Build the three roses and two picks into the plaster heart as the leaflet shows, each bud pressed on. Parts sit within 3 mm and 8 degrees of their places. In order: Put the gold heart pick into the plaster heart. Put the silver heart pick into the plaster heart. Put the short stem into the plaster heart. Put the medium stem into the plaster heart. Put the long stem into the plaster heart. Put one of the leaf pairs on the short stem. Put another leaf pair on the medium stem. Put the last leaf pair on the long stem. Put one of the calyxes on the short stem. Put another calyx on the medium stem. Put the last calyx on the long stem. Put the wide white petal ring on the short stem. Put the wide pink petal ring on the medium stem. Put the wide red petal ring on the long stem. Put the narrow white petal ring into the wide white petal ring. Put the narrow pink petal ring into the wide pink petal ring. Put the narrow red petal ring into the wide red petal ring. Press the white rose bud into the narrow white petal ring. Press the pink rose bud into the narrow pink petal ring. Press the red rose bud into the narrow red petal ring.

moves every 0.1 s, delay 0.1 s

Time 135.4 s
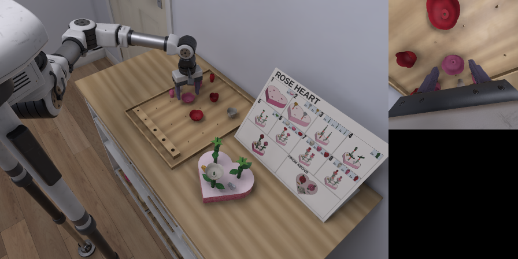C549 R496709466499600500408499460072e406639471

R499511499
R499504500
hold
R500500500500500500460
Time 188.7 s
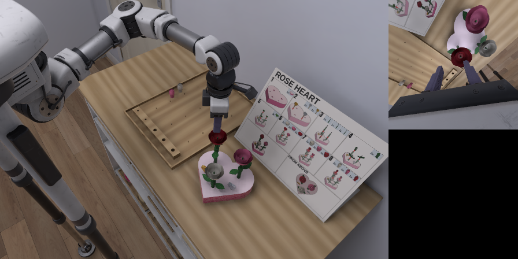C549 R519664391500600500498500400049e455614452

R485508552
R484513552
R484516551
R486518550
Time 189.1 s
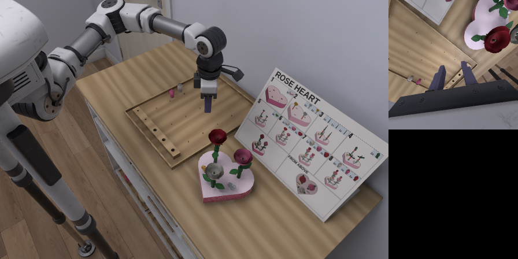C549 R513668413500600499497499400038e439617462

R485520549e466516515
R484520548
R483521547
R482521546
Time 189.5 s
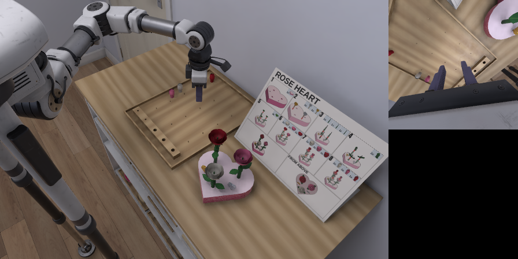C549 R506676433500600499497499400038e424623468

R482523545
R483524545
R482525544
R482525544
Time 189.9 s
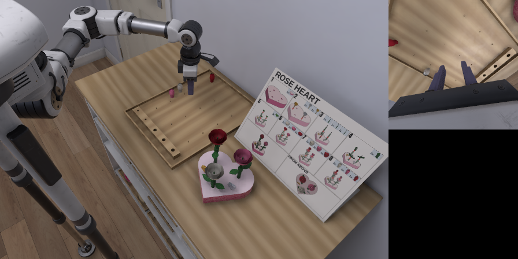C549 R498686453499600499497499400038e411628471

R483523545
R484522546
R484519544
R485516539
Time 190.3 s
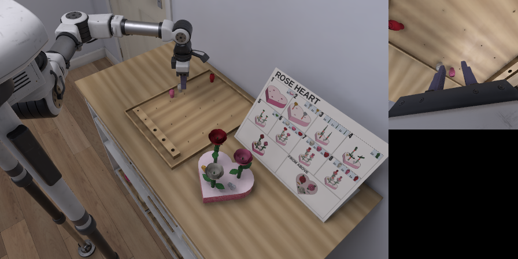C549 R491696472499600499497499400038e402633471

R488514529
R493512518
R497507509
hold
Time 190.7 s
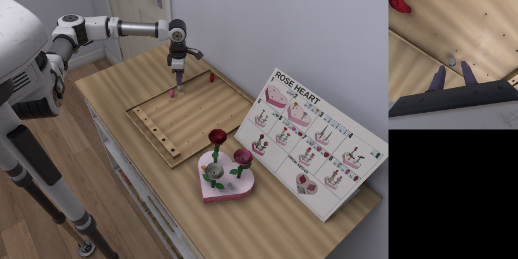C549 R487702483500600499497499400038e397635471

hold
hold
R501508500501500499500
R501516500
R501518499
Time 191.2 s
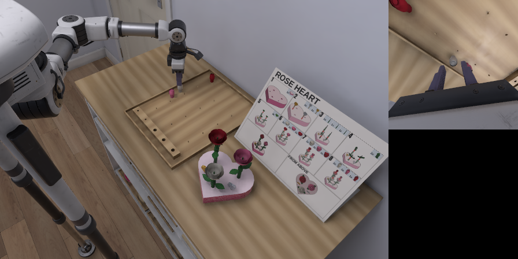C549 R487703483500600500497500400038e397636471

R501515499500499500500
R500509500e500508499
hold
hold
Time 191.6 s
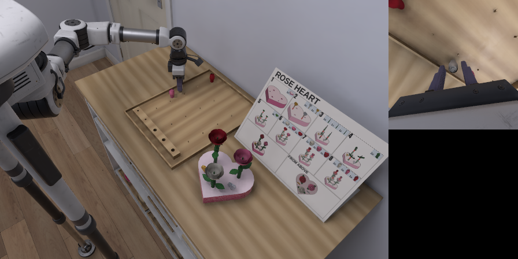C549 R487709483500600500498500400038e398640471

R500500500500500500462
R500500500
hold
hold
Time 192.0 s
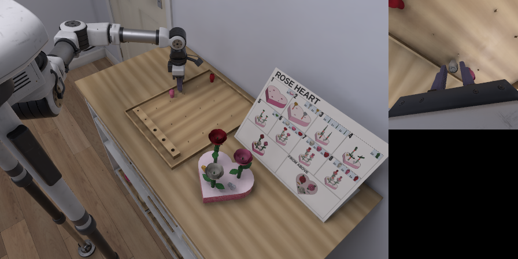C549 R487709483500600500498500400024e397640471

hold
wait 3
R501490499
R502479496
R504473484
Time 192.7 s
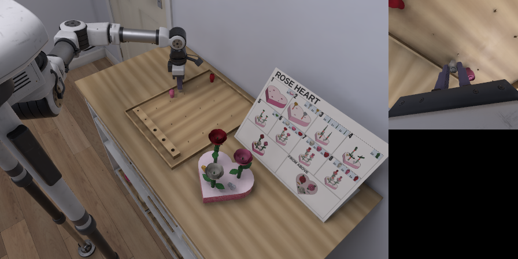C549 R487708483500600500498500400020e397639471

R507472470
R506475457
R503478449
R502482445
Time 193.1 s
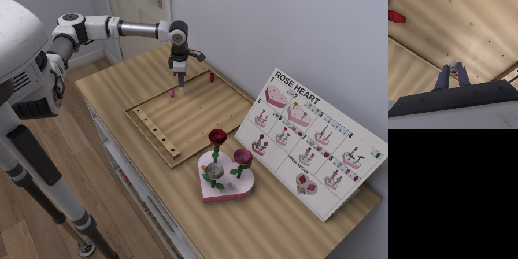C549 R489696471501600501498501400020e398634471

R503484443
R504486443
R504487444e521497499
R504487445
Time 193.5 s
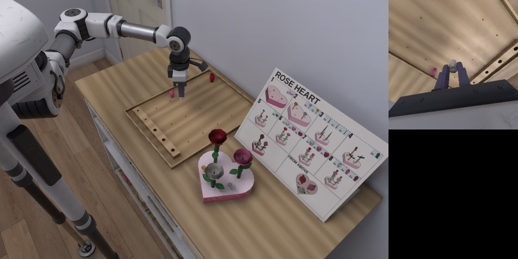C549 R491689448501600501498501400020e403630471

R504487445
R505489444
R506490444
R508490444
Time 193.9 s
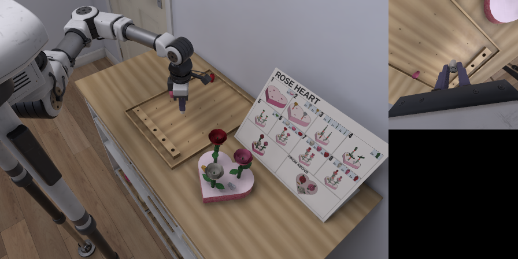C549 R493684424500600501499501400020e415627470

R509490444
R511489444
R512488445e548495480
R514489447
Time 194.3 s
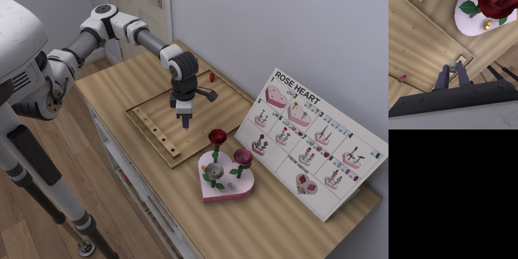C549 R497680400500600501498501400020e433624465

R516490448
R520489449
R524488451
R529489455499500500500
